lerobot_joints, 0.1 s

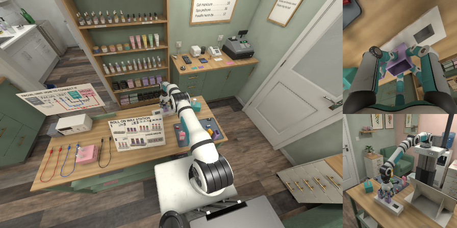R joints -3 81 40 0 62 -1, 776 37 127, -4 0 -100, 100 7 -4, 32, tips 0 -24 143, 32 -10 146, 14 20 144, -14 20 143, -32 -10 146. Torso joints 925. Base. Head -14 53. Camera 17 169 1003, 58 -15 -80, -25 -97 0
{"j1.pos": -2.8, "j2.pos": 80.5, "j3.pos": 39.8, "j4.pos": 0.3, "j5.pos": 61.6, "j6.pos": -1.3, "grip.pos": 21, "thumb_x.pos": 0.0, "thumb_y.pos": -23.9, "thumb_z.pos": 143.1, "index_x.pos": 32.3, "index_y.pos": -10.1, "index_z.pos": 146.3, "middle_x.pos": 14.3, "middle_y.pos": 20.1, "middle_z.pos": 143.9, "ring_x.pos": -13.9, "ring_y.pos": 19.9, "ring_z.pos": 143.5, "little_x.pos": -31.9, "little_y.pos": -10.3, "little_z.pos": 146.5, "t1.pos": 924.9, "forward.pos": 0.0, "left.pos": 0.0, "turn_left.pos": 0.0, "pan.pos": -14.3, "tilt.pos": 52.7}

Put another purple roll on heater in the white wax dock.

{"j1.pos": -2.8, "j2.pos": 81.3, "j3.pos": 39.2, "j4.pos": 0.3, "j5.pos": 61.4, "j6.pos": -1.2, "grip.pos": 11, "thumb_x.pos": 0.0, "thumb_y.pos": -20.8, "thumb_z.pos": 141.7, "index_x.pos": 13.3, "index_y.pos": -4.9, "index_z.pos": 138.3, "middle_x.pos": 12.2, "middle_y.pos": 12.1, "middle_z.pos": 140.8, "ring_x.pos": -11.7, "ring_y.pos": 12.0, "ring_z.pos": 140.3, "little_x.pos": -11.9, "little_y.pos": -5.3, "little_z.pos": 137.5, "t1.pos": 924.9, "forward.pos": -0.2, "left.pos": 0.2, "turn_left.pos": 0.0, "pan.pos": -14.3, "tilt.pos": 52.7}
